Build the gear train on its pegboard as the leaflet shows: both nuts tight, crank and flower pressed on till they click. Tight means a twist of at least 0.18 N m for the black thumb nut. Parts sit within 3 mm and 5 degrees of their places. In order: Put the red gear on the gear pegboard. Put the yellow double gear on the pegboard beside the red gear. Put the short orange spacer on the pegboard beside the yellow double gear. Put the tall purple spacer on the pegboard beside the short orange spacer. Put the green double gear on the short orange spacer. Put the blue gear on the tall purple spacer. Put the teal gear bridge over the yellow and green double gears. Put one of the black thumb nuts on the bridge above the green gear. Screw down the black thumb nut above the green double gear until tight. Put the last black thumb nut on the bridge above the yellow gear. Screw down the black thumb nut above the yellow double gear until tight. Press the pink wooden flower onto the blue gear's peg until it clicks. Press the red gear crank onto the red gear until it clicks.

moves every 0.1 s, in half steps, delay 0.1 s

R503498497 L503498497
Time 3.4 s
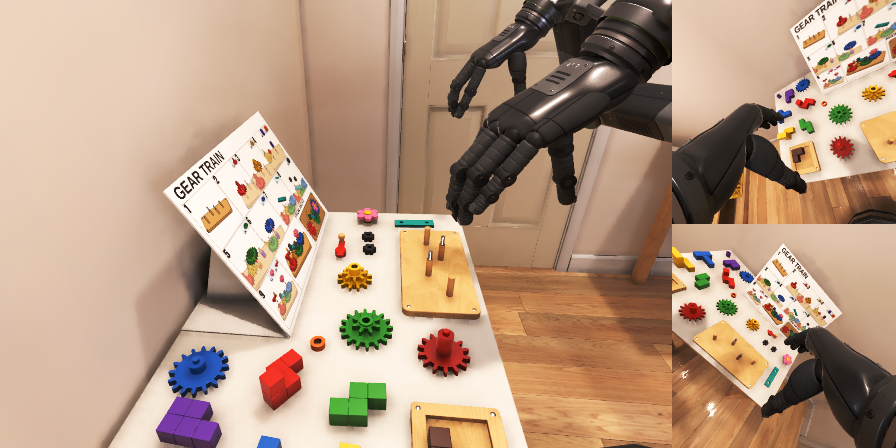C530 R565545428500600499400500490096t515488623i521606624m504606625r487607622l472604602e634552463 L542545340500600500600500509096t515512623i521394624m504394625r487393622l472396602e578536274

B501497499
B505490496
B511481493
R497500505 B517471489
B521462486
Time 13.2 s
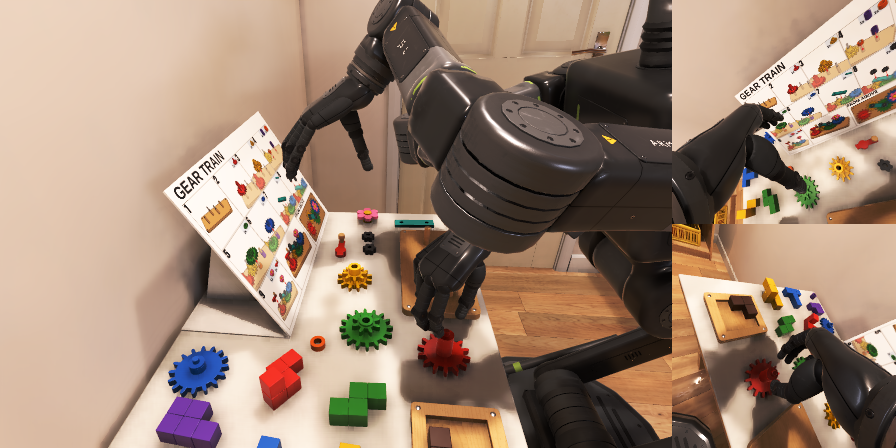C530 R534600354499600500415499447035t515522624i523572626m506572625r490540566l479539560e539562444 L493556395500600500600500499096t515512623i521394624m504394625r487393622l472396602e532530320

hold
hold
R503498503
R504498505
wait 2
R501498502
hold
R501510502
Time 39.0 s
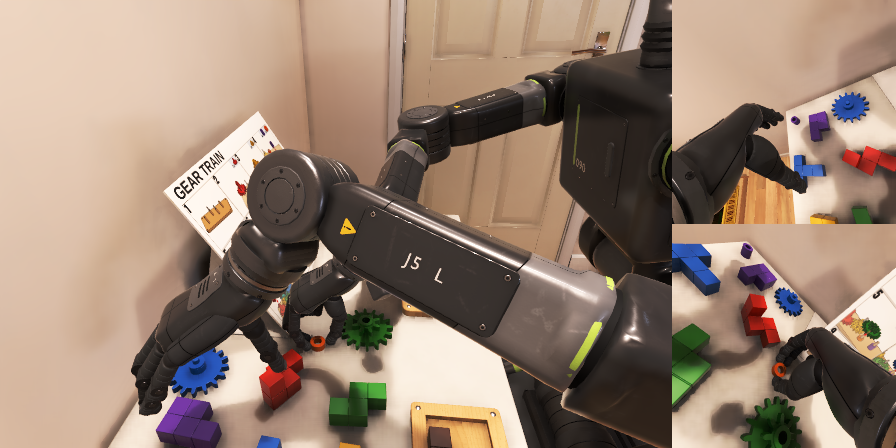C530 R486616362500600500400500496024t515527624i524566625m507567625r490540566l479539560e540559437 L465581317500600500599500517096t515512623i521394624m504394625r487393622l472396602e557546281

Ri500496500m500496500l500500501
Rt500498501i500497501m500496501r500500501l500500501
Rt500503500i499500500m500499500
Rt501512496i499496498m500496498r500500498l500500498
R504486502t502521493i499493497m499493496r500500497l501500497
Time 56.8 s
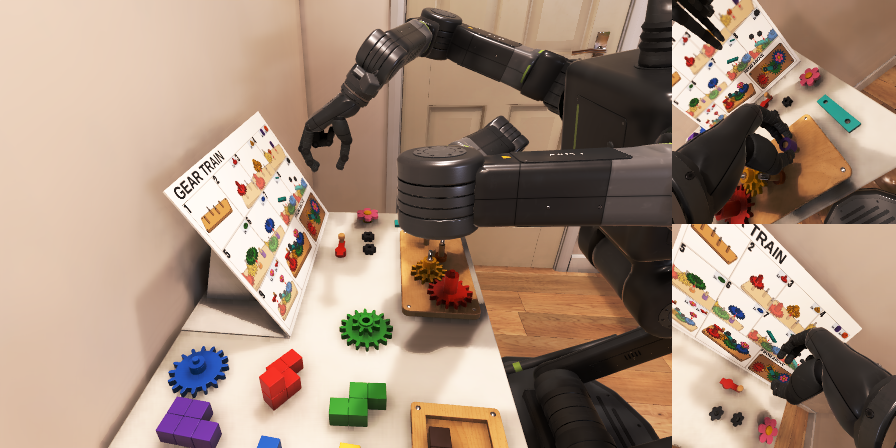C530 R491572437499600499400499509034t515522624i524572625m506571625r490540566l478539560e556520503 L542605427499600503597501478015t515467624i524437625m506438624r490457556l478458551e528549353

L502508499
L503508500
L503510500
L502510499
L502510499t503483494m500509496
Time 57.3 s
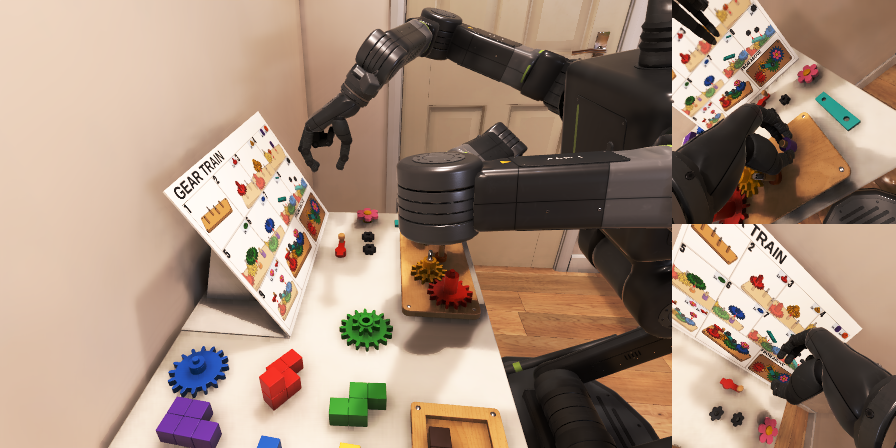C530 R491572436499600499400499509034t515522624i524572625m506571625r490540566l478539560e556520503 L542608427499600503597501478015t515467624i524437625m506437624r490457556l478458551e528551353

L502508499t501492498i499504499m500504499
L502508499t499500500i500499500m500499500
L502506499t500501500
Lt500501500i500498500m500498500
Lt500502500i500498500m500498500
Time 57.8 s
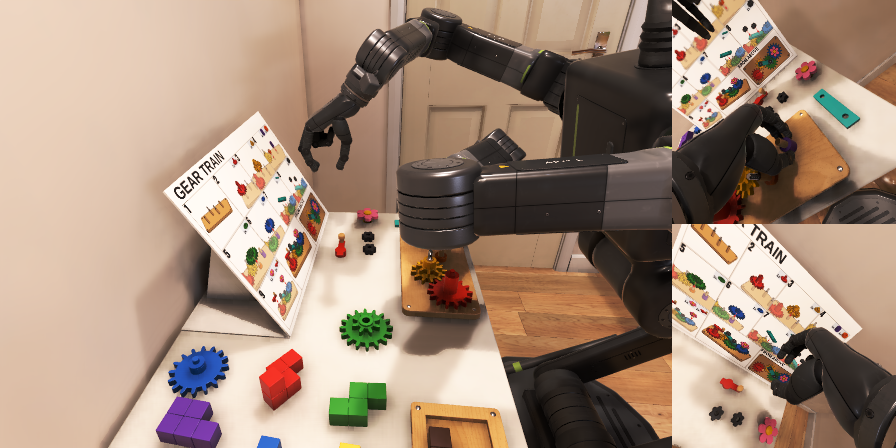C530 R491572437499600499400499509034t515522624i524572625m506571625r490540566l478539560e556520503 L542611427499600503597501478019t514470624i524435625m506435625r490457556l478458551e528553353

Lt500503500i500497500m500497500
Lt500508500i500494500m500493500r500501502l500500502
Lr500502506l500501504
Lm501496500r500501505l501503504
Lt501502500i500498500r500503505l501502505
Rt500499501i500502501 Lr500502504l500500503
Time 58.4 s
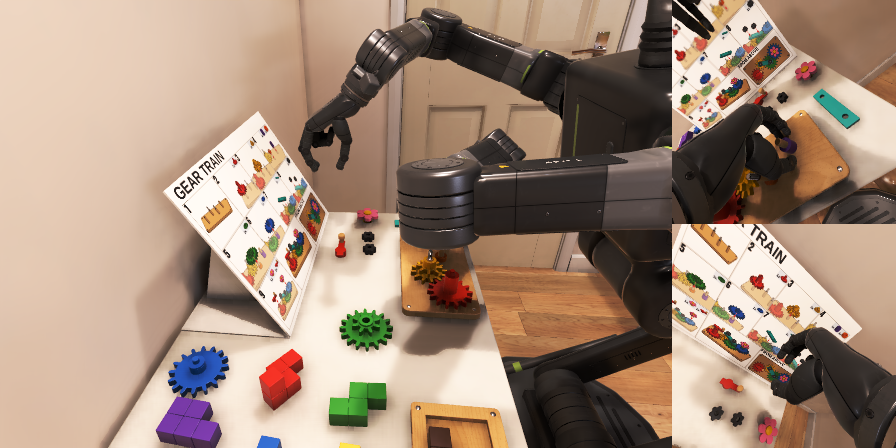C530 R491572437499600499400499509034t515522624i524572625m506571625r490540566l478539560e556520503 L542610427499600503597501478034t514477624i524429625m506428625r490459561l478460555e528553353

Rt500492502i498510502m499492496 Ll500500503
Rt500480502i496522502m499476477 Lr500500502
Rt500472499i494526499m500475462
Rt500474497i494523496m501484461 Lr500499501l500500501
Ri495513496m501494476 Lr500499501
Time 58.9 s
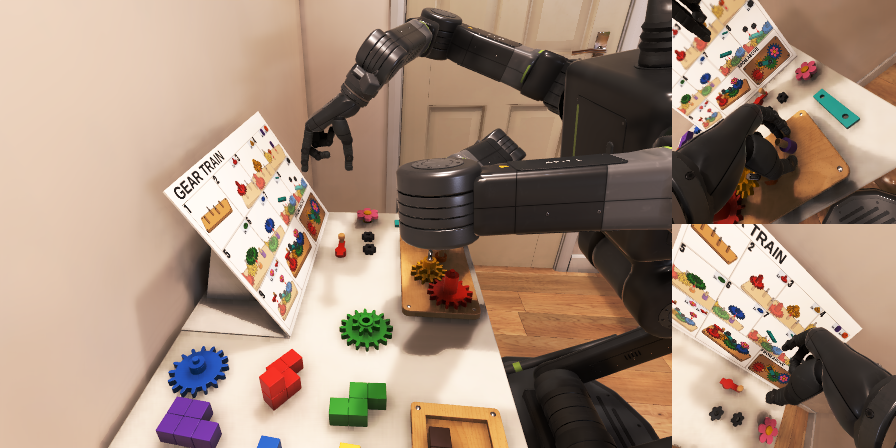C530 R491572437499600499400499509056t515500625i519596627m506546595r490540566l478539560e556520503 L542610427499600503597501478034t515478624i524428625m507428625r490461565l478461559e528553353

Rm500497490 Lr500499501
Rm500499493
hold
hold
hold
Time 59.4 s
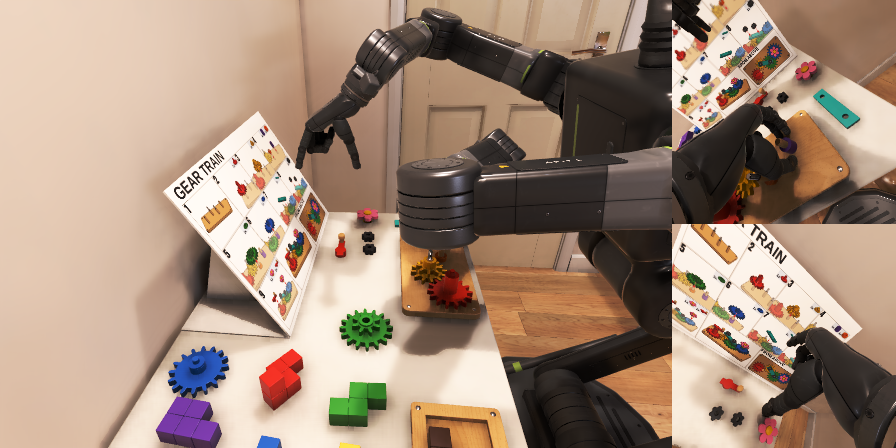C530 R491572437499600499400499509071t515488623i515605624m506544575r490540566l478539560e556520503 L542610427499600503597501478034t515478624i524428625m507428625r490460566l478461559e528553353

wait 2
L495472494e497478490
L486448483e496462475
L467442460
L449450436
L437462425
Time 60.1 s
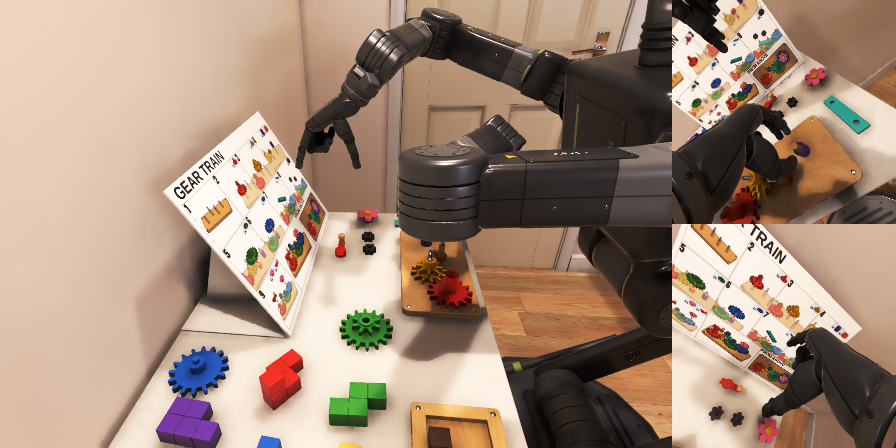C530 R491572437499600499400499509071t515488623i515605624m506544574r490540566l478539560e556520503 L538602423499600503597502478034t515478624i524428625m507428625r490460566l478461559e527547347

L433472426
L431476424497500500500e520478397
L431480424e526478402
L430480423
L430480423
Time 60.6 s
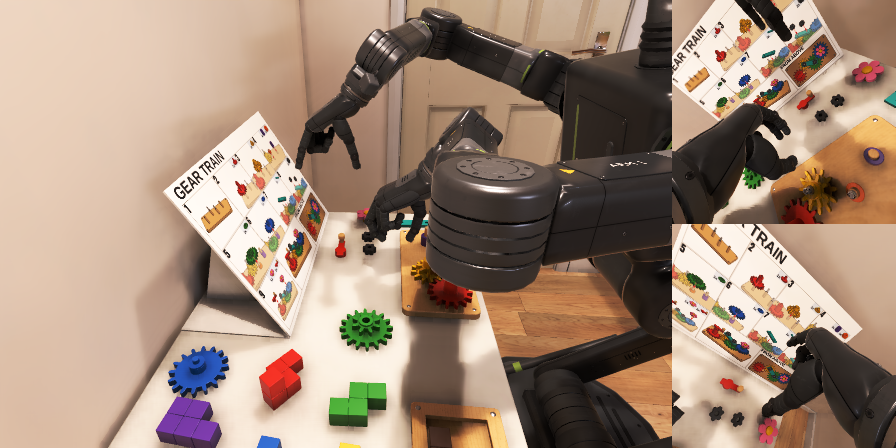C530 R491572436499600499400499509071t515488623i515605624m506544574r490540566l478539560e556520503 L520595403500600502597501477034t515478624i524428625m507428625r490460566l478461559e531541319

L428480424
L427480423
L432478422e539490437
L432476419498500501500
L430476420
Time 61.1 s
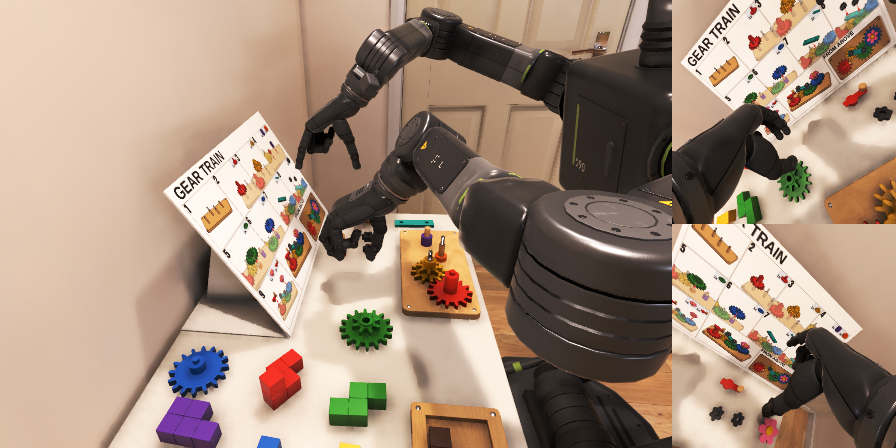C530 R491572436499600499400499509071t515488623i515605624m506544574r490540566l478539560e556520503 L501590382500600502597501478034t515478624i524428625m507428625r490460566l478461559e541539298

R502498496t501503501i500497501 L429478421499500498500
R507512477t501502501i500498501 L427480423
R512526452t501506502i500494502 L427480423e519496479
R519538428t500505501 L429480421e514494486
R523542414t500505501i500495501 L431480424
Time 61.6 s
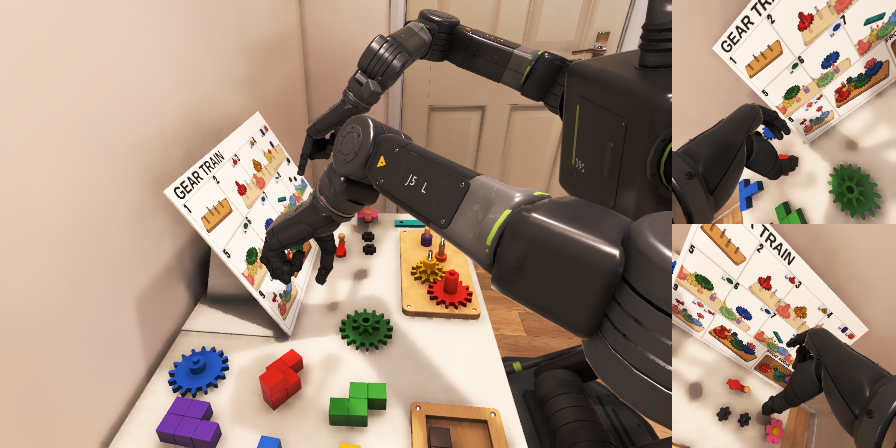C530 R492575431499600499400499509067t515491624i515603625m506544574r490540566l478539560e554521499 L481585361501600501597499477034t515478624i524428625m507428625r490460566l478461559e549538289

R525546410t500505500i500495500 L444484437498500501500
R524546409t500504500i500496500e461516426 L457488453
R524548412t500504500i500496500e464516421 L477492478
R523546414t500506500i500494499e468522415 L495494494
R525548413t500507496i500491493e472528415
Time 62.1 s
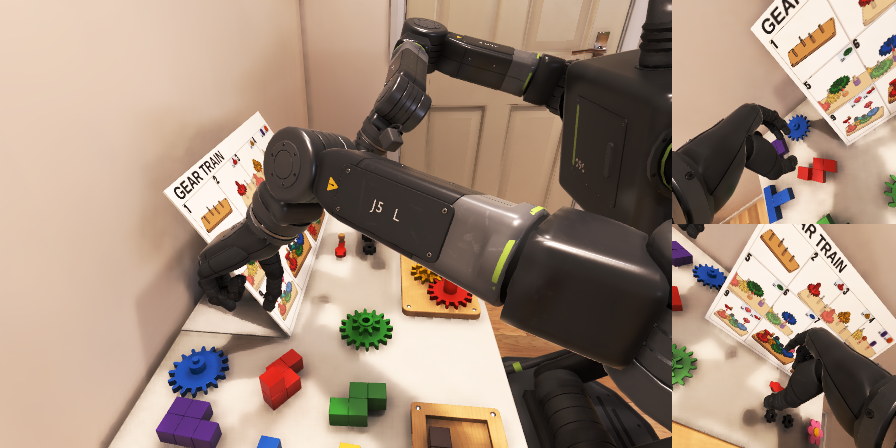C530 R497587407499600500400499509055t515499625i515595626m506544574r490540566l478539560e543525480 L467582346501600501597499477034t515478624i524428625m507428625r490460566l478461559e550538287

R525546410i500495495e477530411
R525548410t500506492i500496492e481534407 L503500503
R524548412t499505490i499496492e486550416
R523548417t500505491e491580425
R522550426t500505491i500495492e496598434
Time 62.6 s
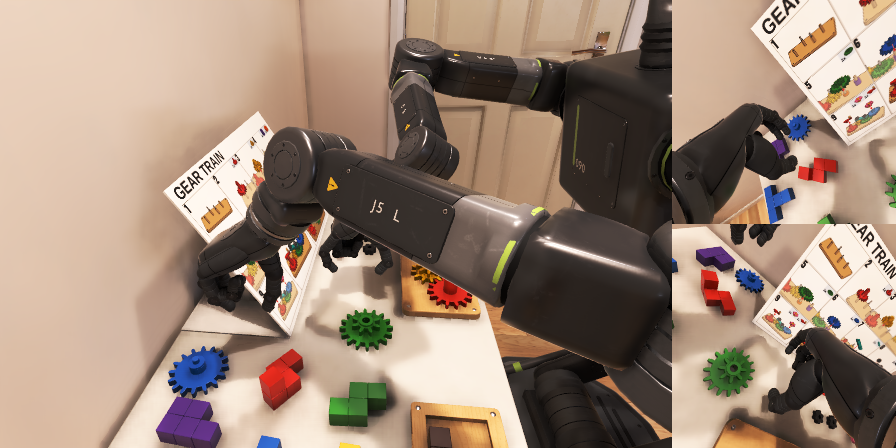C530 R503601382500600500400500509039t516509617i515584616m506544574r490540566l478539560e537534457 L467582346501600500597500477034t515478624i524428625m507428625r490460566l478461559e550538287

R515544449t501506493i501495494e502586455
R507536471t500504499i501497500m500500499e506564472
R503520487t500501498i500499498m501500500e504534486
Rt500503500i501498499e502512496
Rt500508497i501492496m500500497r500500497l501500498
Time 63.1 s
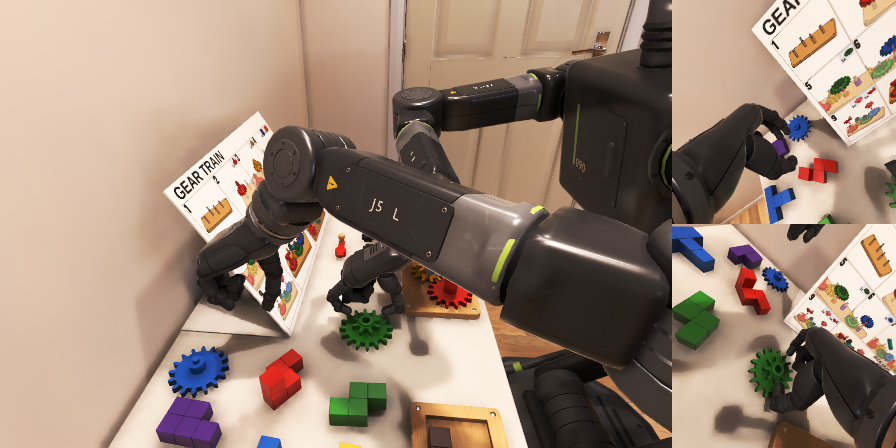C530 R506612370500600500400500509030t516516609i516578610m506544574r490540566l478539560e538553446 L467582346500600500597500477034t515478624i524428625m507428625r490460566l478461559e550538288

R503496503t500501500i500501500m499500500r500501500l501500500
Rt500498499i500502500m500500501r500500501
Rm500500502l500500501
Ri500501500
Rt500499500
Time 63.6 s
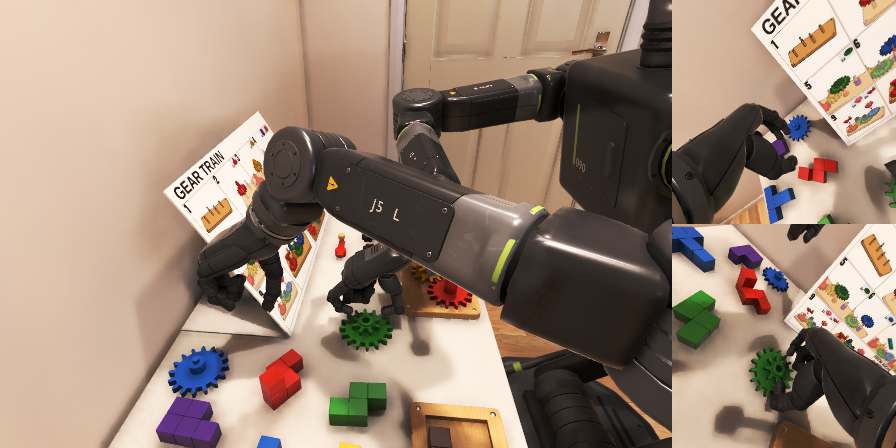C530 R506612370499600500400499509028t516517607i516577608m506544574r490540566l479539560e538553446 L467582346501600500597500477034t515478624i524428625m507428625r490460566l478461559e550538288

L503496503
L504496505
hold
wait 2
R501504502
R500518500
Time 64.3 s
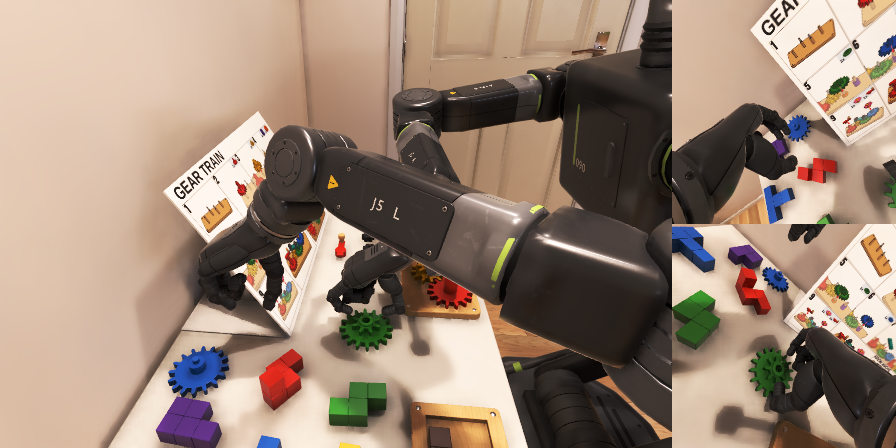C530 R506612370499600500400499509029t516516607i516577608m506544574r490540566l479539560e538553446 L467581347501600500597500477034t515478624i524428625m507428625r490460566l478461559e550538288

R500528500
R500530500
R501520502t500505500i500495500
R504508502
Ri501495500
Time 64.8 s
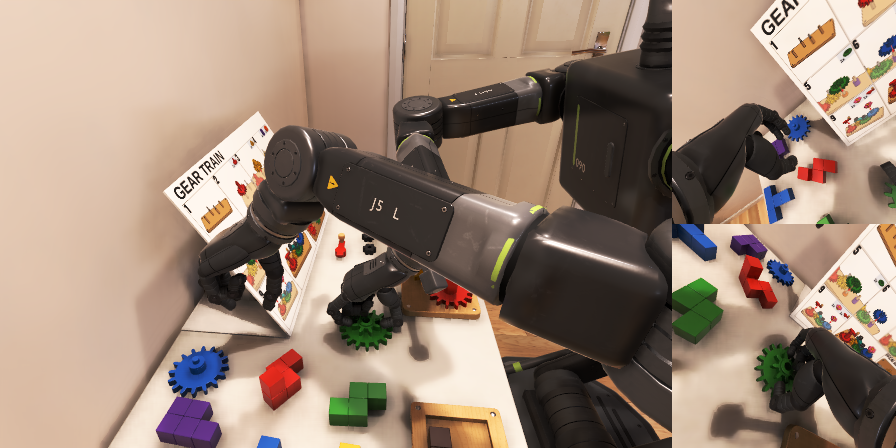C530 R506618370499600500400499509026t516519607i516575608m506544574r490540566l479539560e538557445 L467582347501600500597500477034t515478624i524428625m507428625r490460566l478461559e550538288

Rt501503500i501495500
R501498502i501495500
Ri500501500
R501500502t500499499i500499499
Rt500503498i500495498m500500498r500500498l500500498
Rt500506498i501491497m500500497r500500497
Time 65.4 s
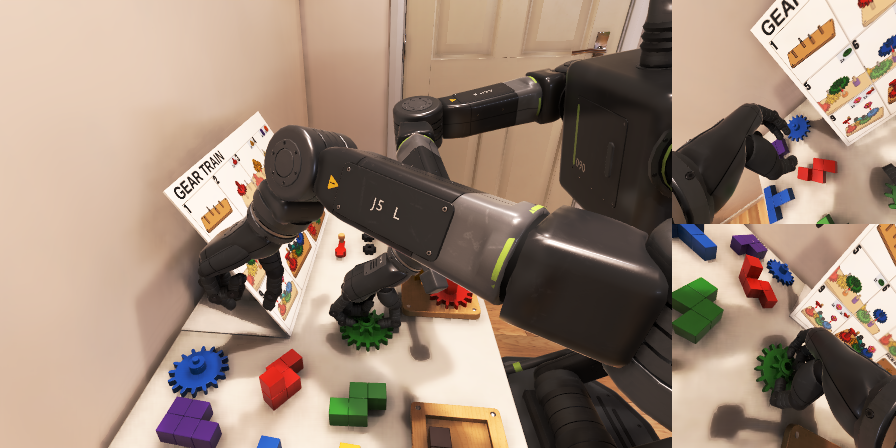C530 R506619370499600500400499509020t517522607i517571607m506544574r490540566l479539560e538557445 L467581347500600500597500477034t515478624i524428625m507428625r490460566l478461559e550538288

Ri501493498m500500497l501500497
Rt501507498i501492498m500500497r500500497
R501500502t501507498i501492498m500500497r500500497l501501497
Rt501507498m500500497r500500497
Rt501508498i501491497m500500497r500500497l500500498
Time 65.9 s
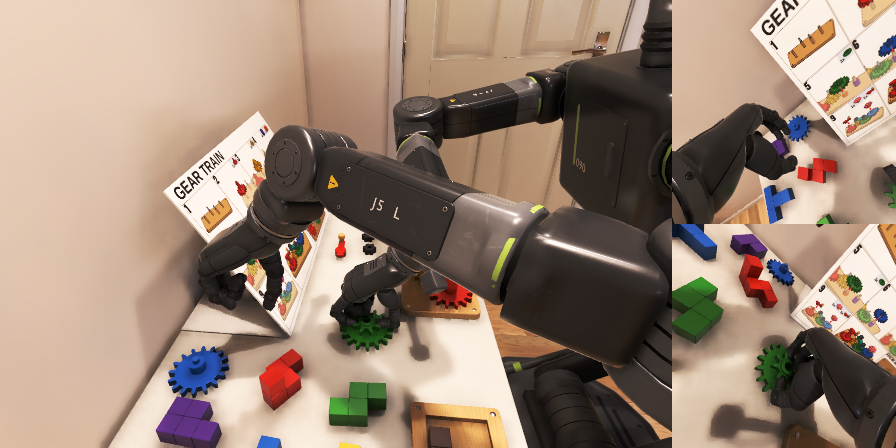C530 R506619370499600500400499509018t516523606i517568607m506544569r490540562l479540555e538557445 L467581347500600500597500477034t515478624i524428625m507428625r490460566l478461559e550538288

R501500502i502490497m500500497r500500497l500500498
Rt501508498m500500497l500500498
Rt501509498m500500497r500501498l500501498
Rt501509497i501490496m500500497r500501498l500501498
hold
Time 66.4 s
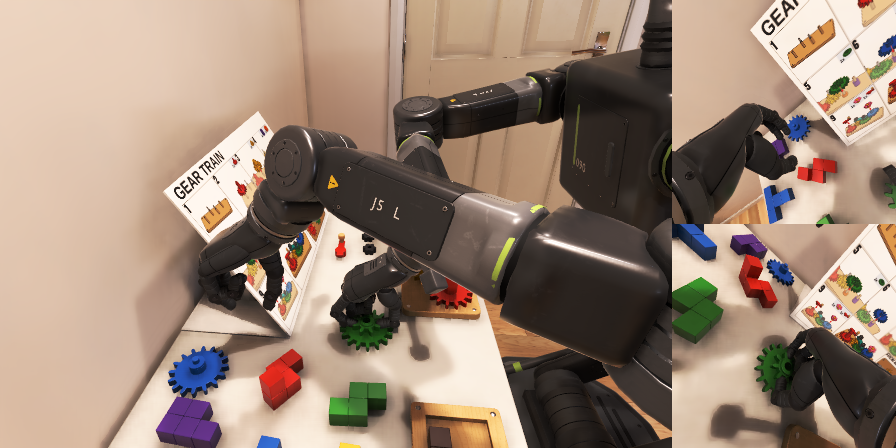C530 R506619370499600500400499509017t516524606i518567607m506544565r490540558l479540552e538557445 L467582347501600500597500477034t515478624i524428625m507428625r490460566l478461559e550538288

R505486503i501491497m500501498r499501499l500501499e500506503
R509460508i502490497e500512510
R520440522500504500500t501506498i501492498r500501499e499508521
R540434543500514500500t501504499i501494499r500502499
R553442560500522500500i501494498 L503496503
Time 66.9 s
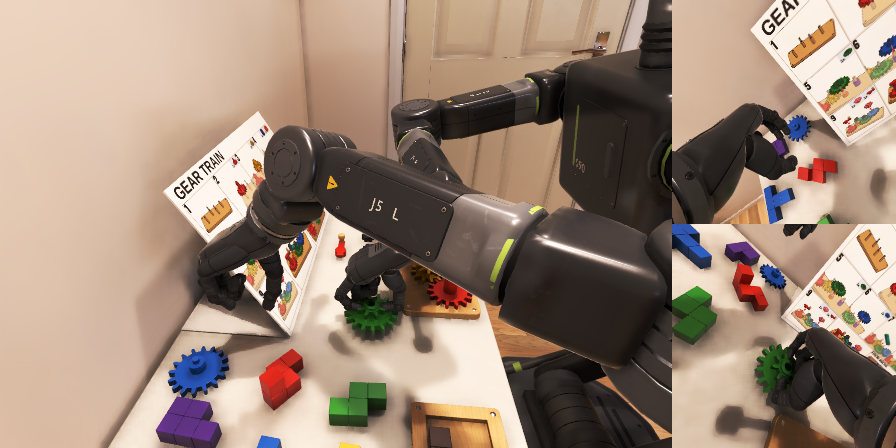C530 R509610373500600499401500512016t516524607i517567608m506545562r490541556l478542551e538558448 L467582347501600500597500477034t515478624i524428625m507428625r490460566l478461559e550538288

R561452566500524500500t501506498i501492497e495472538
R565462571500526500500t501507498i501491497e493446536
R570466574502526499500t501508497i501490496e495424535
R570466574502526499500t502509497e500416528
R570464574502526499500t502510496i502489495e504412527
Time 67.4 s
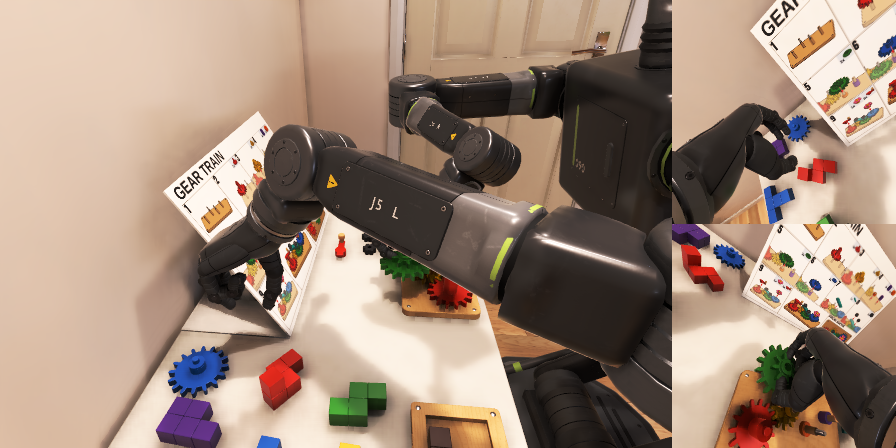C530 R526599391499600499406499534016t516524607i517567608m506545562r490543556l478542551e537548459 L467581347501600500597500477034t515478624i524428625m507428625r490460566l478461559e550538288

R569466576502526499500e512404524
R569466576502526499500e518402522
R567482570500526497500e520418515
R560514562502526496500e515440503
R543536547502520499500e508466491
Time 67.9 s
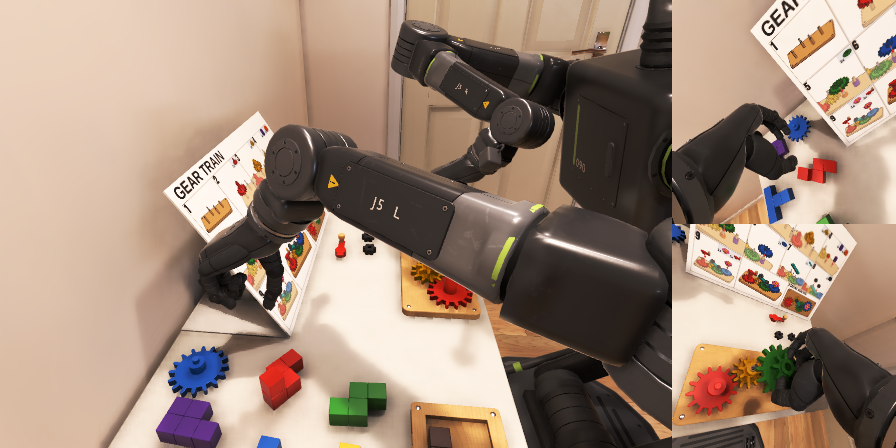C530 R544593410498600499416499555016t516525607i517567608m506545562r490543556l478542551e540524465 L467581347501600500597500477034t515478624i524428625m507428625r490460566l478461559e550538288

R523542525502512499500
R508534509
Rt502508497i502490496
Rt501505498i501493497
Rt501504498i501494498
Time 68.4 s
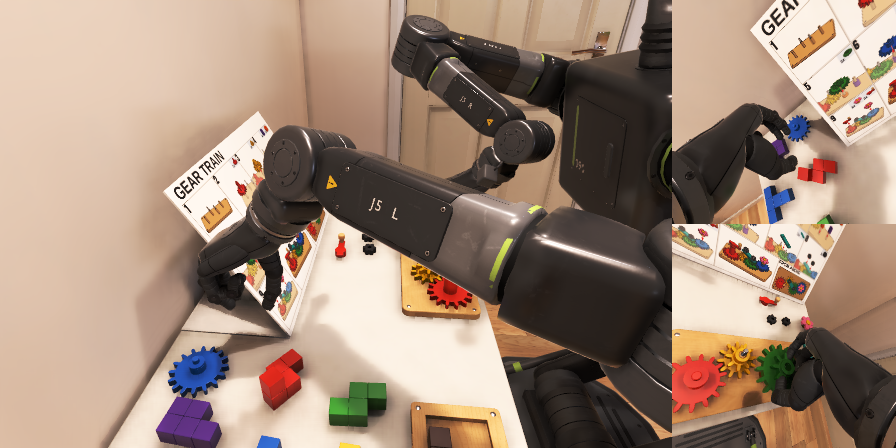C530 R548601415499600500421500561016t516525607i517567608m506545562r490543556l478542551e540523463 L467581347501600500597500477034t515478624i524428625m507428625r490460566l478461559e550538288

Rm500500501
hold
hold
R500506500500502503500
R497516500500504503500
R498520501
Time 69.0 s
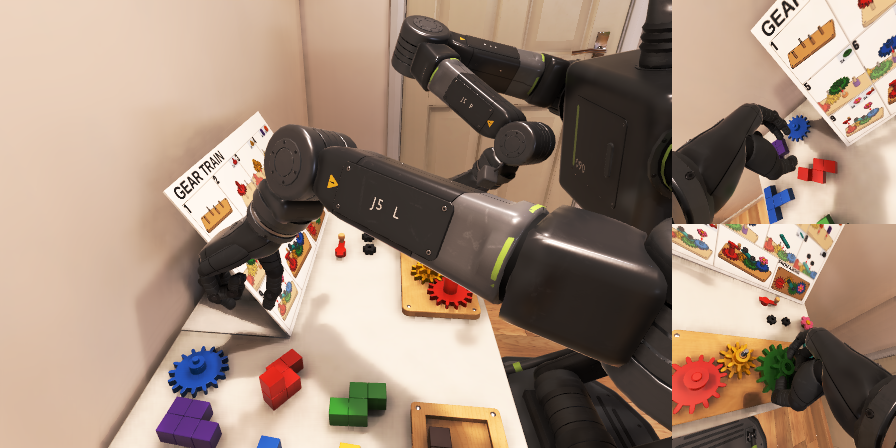C530 R548601414498600500421498562016t516525607i517567608m506545563r490543556l478542551e540523463 L467581347500600500597500477034t515478624i524428625m507428625r490460566l478461559e550538288

R500522500
R501512502r500500501
hold
hold
hold
hold
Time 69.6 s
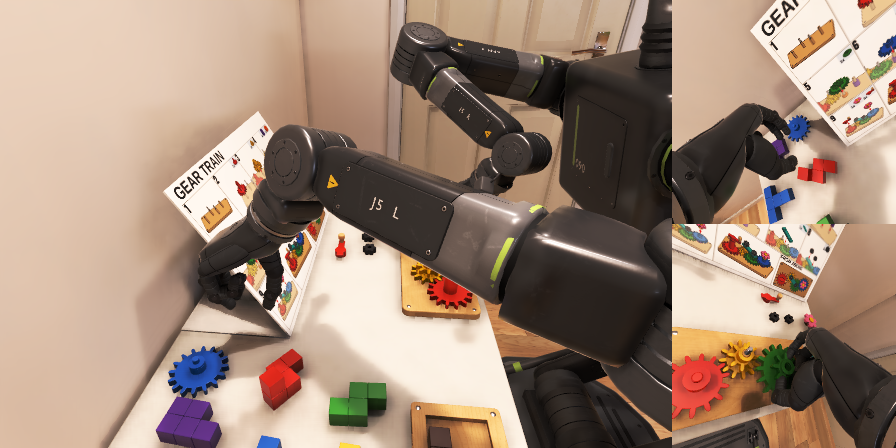C530 R547605414498600500422499562016t516525607i517567608m506545563r490543557l478542551e539526462 L467581347500600500597500477034t515478624i524428625m507428625r490460566l478461559e550538288

R501498502498502501500
hold
R501500502
R501504502501500502500
R501508502
R502508499
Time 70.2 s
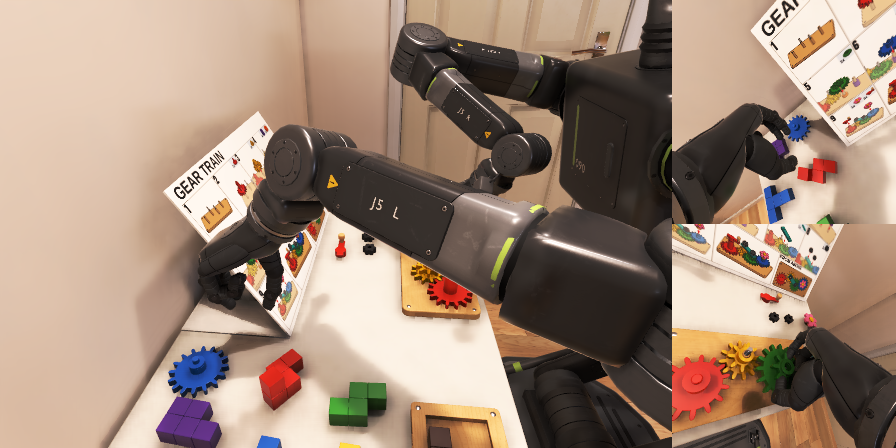C530 R547606414497600500422498563016t516525607i517567608m506545563r490543557l478542551e539526461 L467581347500600500597500477034t515478624i524428625m507428625r490460566l478461559e550538288

R503508500
R501508502
R503508503
R503508503
R501508502
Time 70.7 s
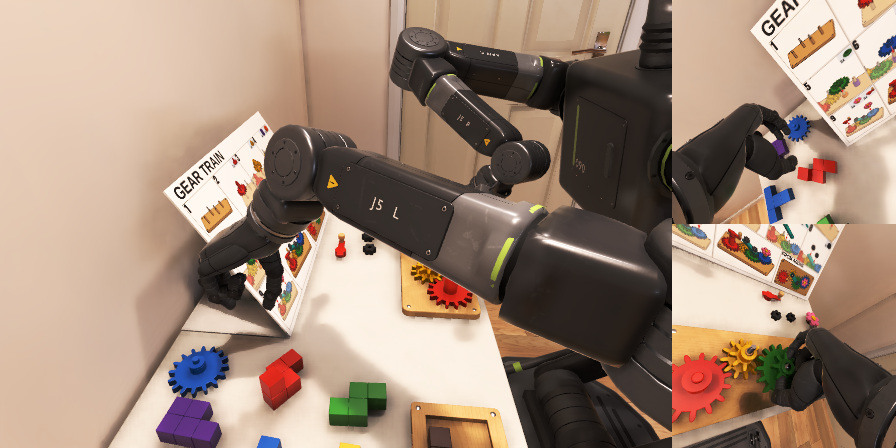C530 R547608414497600500422498563016t516525607i517567608m506545563r490543557l478542551e538528460 L467581347501600500597500477034t515478624i524428625m507428625r490460566l478461559e550538288

R501508502
R501508502t501503499i501495498m500500501l500500501
R501508502t500498500i500501499m500499505r500498503l501499504
R501508502t499494501i499508499m500499509r500496505l501498506
Rt499492500i498510500m500501507r500499505l501498506
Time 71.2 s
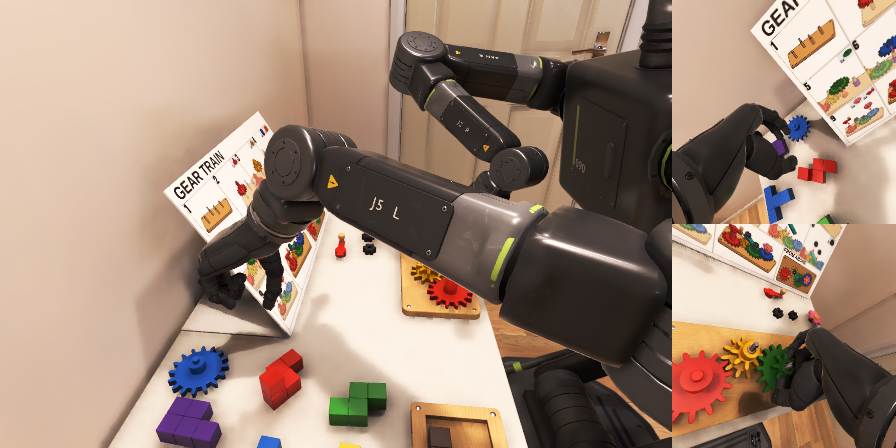C530 R547611414497600500422498563016t516524607i518568608m506544565r490542558l478541552e538530460 L467581347501600500597500477034t515478624i524428625m507428625r490460566l478461559e550538288

Rt499492501i498510500m500500506r500500504l500499504
Rt500496499i499504500r500500502l500499503
Rr500500502
R501482504t501501499i500499500r500500502 L491508502
R498456510r500500502e508466522 L468526502
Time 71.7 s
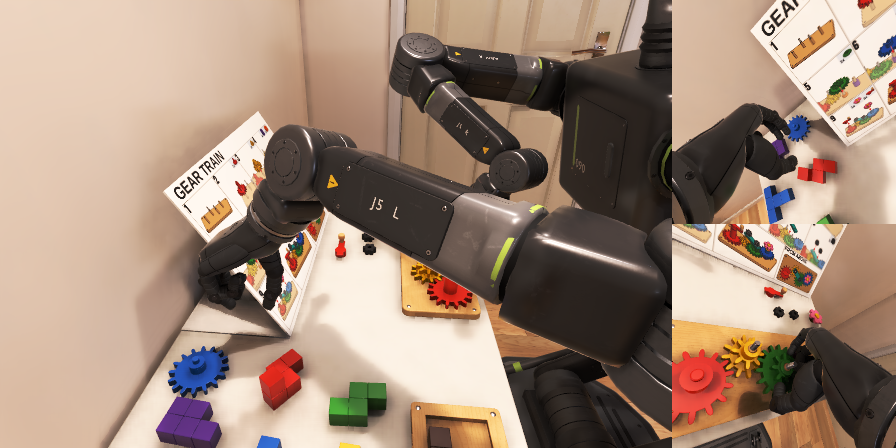C530 R547612414497600500422498563030t516516607i516578608m506544574r490540564l479539559e538531460 L467581347500600500597500477034t515478624i524428625m507428625r490460566l478461559e550538288

R489444524500490500500e516450546 L445544506t500501500
R477448542500476500500 L429556511
R469458554500466500500 L422564512
R465468562500460500500 L420568513
R465474564500460500500 L435560509500498503500
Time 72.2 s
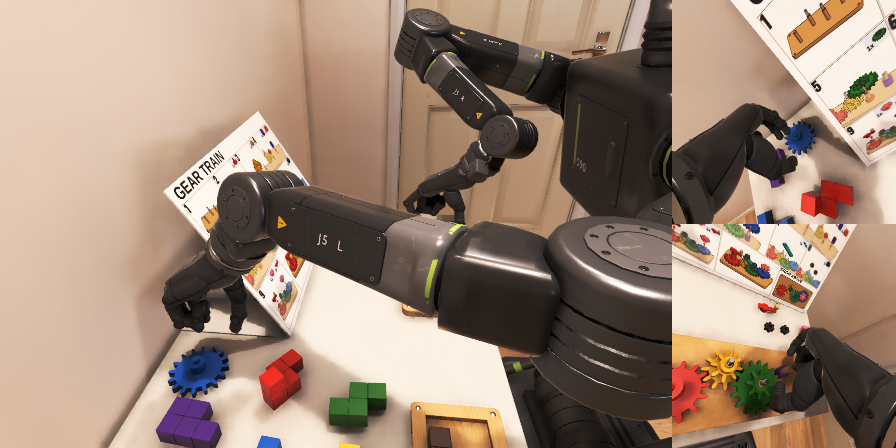C530 R542600422497600500414498550029t516517607i516577608m506544574r490540566l479539560e543520476 L452594348501600500597499477035t515478624i524428625m507428625r490460566l478461559e541544298

R463474566500460500500 L460550504
R463474566500462500500e582490621 L483530501e489512522
R462474564500462500500 L496512501
R461476563501460502500
R461478563503460500500
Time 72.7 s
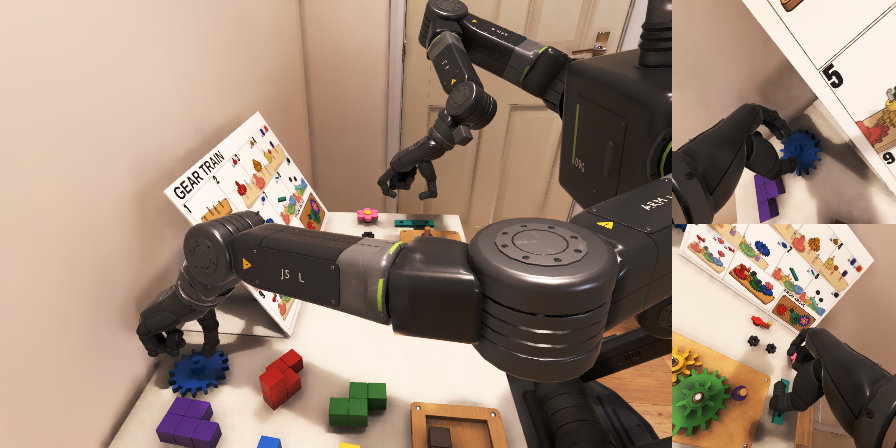C530 R531594439498600499401499516029t516517607i516577608m506544574r490540566l479539560e563516508 L442606349501600500598499478035t515478624i524428625m507428625r490460566l478461559e536549308

R462478564502460499500
R462478564500462500500
R462476564500460500500e575534552
R463478563500460500500e563532539
R463478563501460502500e546526525
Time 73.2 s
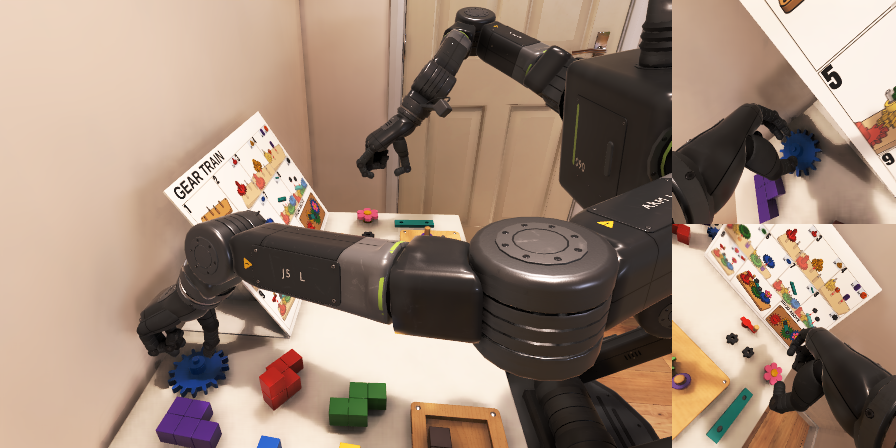C530 R520588456500600499402499479029t516517607i516577608m506544574r490540566l479539560e586523527 L442606349500600500598500478035t515478624i524428625m507428625r490460566l478461559e536549308

R462476564503460500500
R462474559501462502500
R466476553501466502500
R476482540501474502500
R491490520
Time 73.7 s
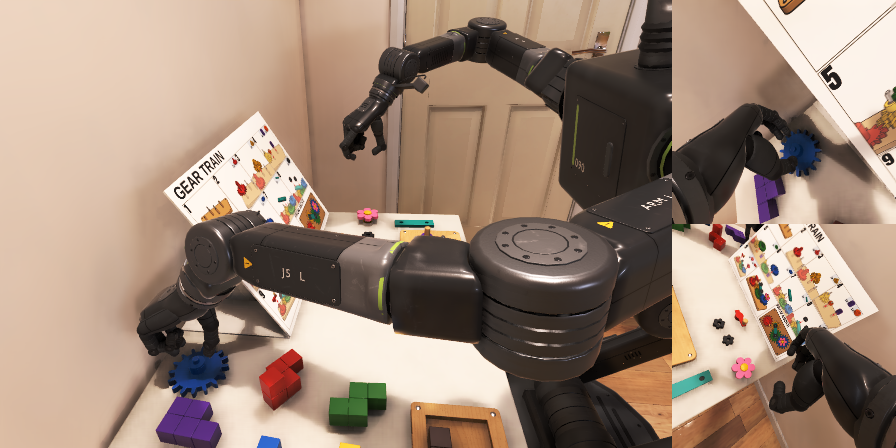C530 R510582472500600499415499448029t516517607i516577608m506544574r490540566l479539560e594528532 L442606349500600500598500478035t515478624i524428625m507428625r490460566l478461559e536549307

R501496504500496500500
R503498497
hold
hold
L502498499
R502500496 L502498496
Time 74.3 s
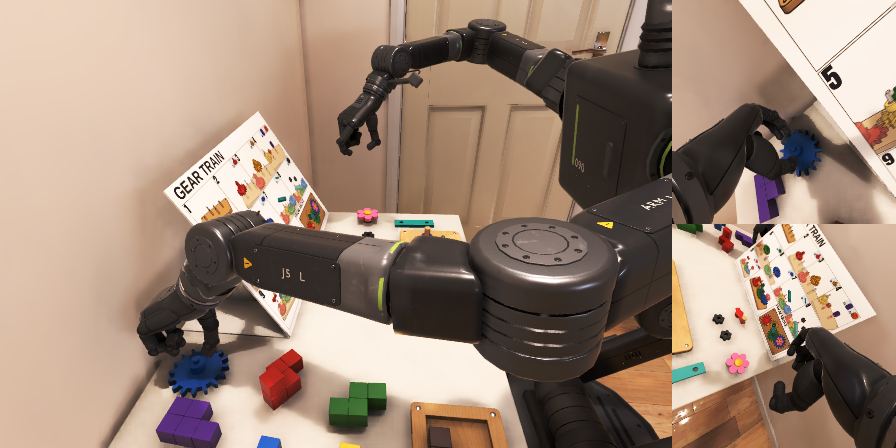C530 R508581474499600499418499443029t516517607i516577608m506544574r490540566l479539560e594529532 L442606349500600500598500478035t515478624i524428625m507428625r490460566l478461559e536549307

hold
hold
hold
L502512499
L503526497
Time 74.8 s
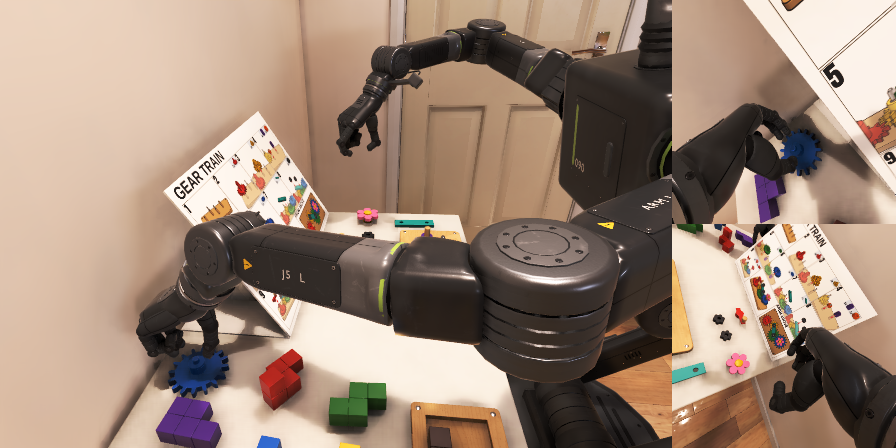C530 R508582474500600499418499443029t516517607i516577608m506544574r490540566l479539560e594529532 L442606349500600500598500478035t515478624i524428625m507428625r490460566l478461559e536549307

L503530497
L502524499t500498500i500502500m500502500
L503514500t500493500i500507500m500507500
L504506502t500492501i500508501m500508501
Lt500494500i500502500m500502500l501500500
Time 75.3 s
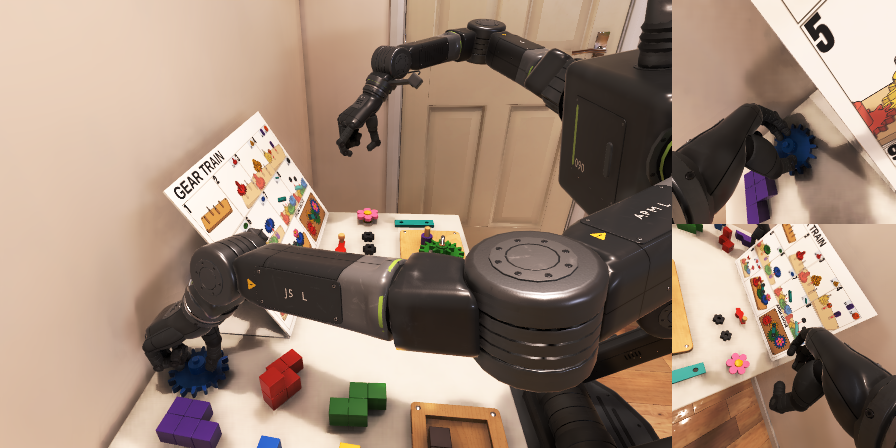C530 R508582474500600499418499443029t516517607i516577608m506544574r490540566l479539560e594529532 L442612349500600500598500478028t515475624i524432625m507432625r490460566l478461559e536553308

Lt500501500i500501500m500501500
Lt500497500i500504500m500504500
Lt500494499i500504499m500504499
Lt501484496i499508498m499507498r500500497l500500498
Lt502476491i498511496m499510495
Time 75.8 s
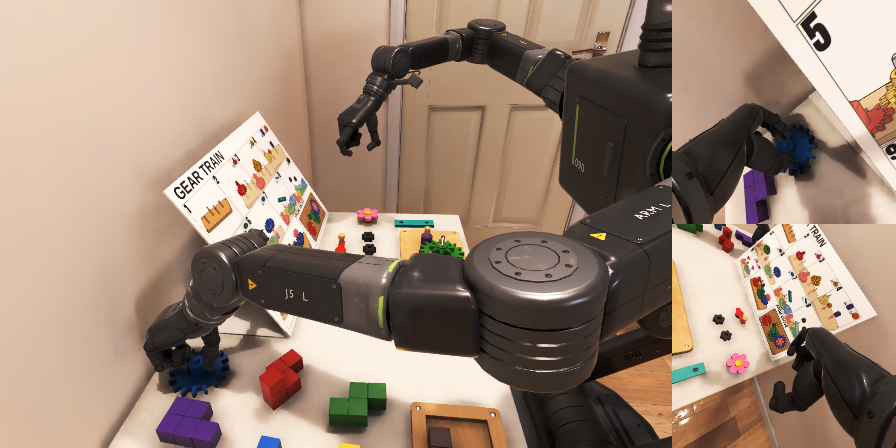C530 R508582474499600499418499443029t516517607i516577608m506544574r490540566l479539560e594529532 L442613349500600500598500478019t515470624i524437625m507437625r490460566l479461559e536553308

L502492499t503476491i498512496m499511495r500500497l501500497
L502466499i498513496m500512495r500500497
L503436497t502479492i498514495r500500497l501500498
L503410497r500500497l500500498e501458494
L502394499r500500497l500500498e497450500
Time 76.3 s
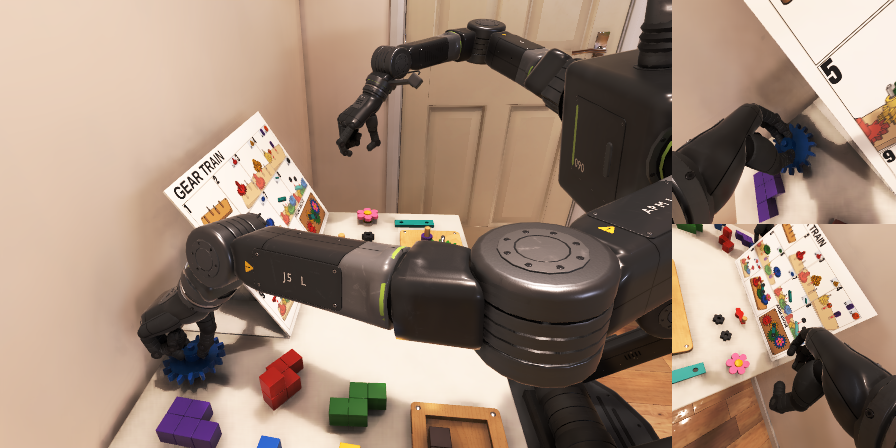C530 R508582474500600499418499443029t516517607i516577608m506544574r490540566l479539560e594529532 L442604349500600500598500478015t516468624i524437625m506438624r490460561l479461555e536550307

L500388500e497450505
L504388502i497512496r500499497l500499498e499452506
L518392506500502500500e506452498
L538402513
L569434522500504500500t501478492i498513496r499499499l500499498
